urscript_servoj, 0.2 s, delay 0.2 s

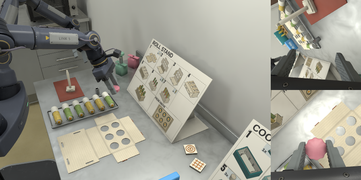R joints -13 37 9 80 -48 59 -118, 601 -136 1047, 37 -16 -91, -38 -92 0, 36. L joints 45 31 19 95 30 69 -70, 458 261 998, 15 -84 -52, 51 52 -69, 74. Torso joints 530. Base. Camera 537 -944 1610, 15 80 -58, 98 -19 -1
servoj([-0.2242, 0.6503, 0.1538, 1.4023, -0.8329, 1.0279, -2.0552]) # right
rq_move(171) # right
servoj([0.7773, 0.5338, 0.3238, 1.6568, 0.5282, 1.2094, -1.2197]) # left
rq_move(84) # left
set_torso([0.530])
set_base([0.000, 0.000, 0.0000])

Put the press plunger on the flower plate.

servoj([-0.2806, 0.6912, 0.1613, 1.4168, -0.8512, 1.0114, -1.9979]) # right
rq_move(181) # right
servoj([0.7666, 0.5907, 0.2723, 1.5601, 0.5933, 1.2627, -0.9671]) # left
set_base([0.000, 0.000, -0.0001])
